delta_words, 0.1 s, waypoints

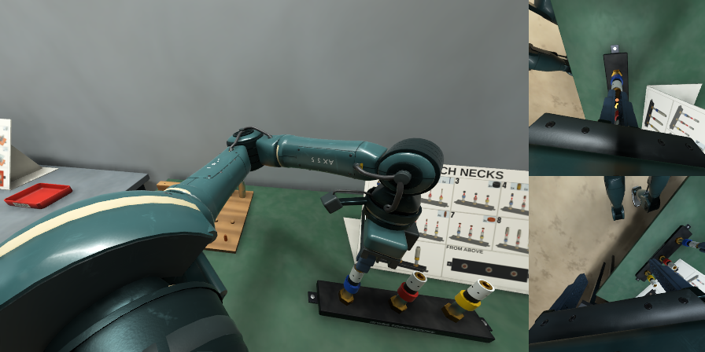R 326 147 -57, 0 100 0, -64 0 76, 110. L 189 322 207, 0 100 0, 44 0 90, 8. Base. Head 50 32. Camera 488, 0 53 85, 100 0 0

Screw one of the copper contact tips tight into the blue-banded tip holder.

R right 0 L up 4 ccw 1 close 8 B501500500 E495500
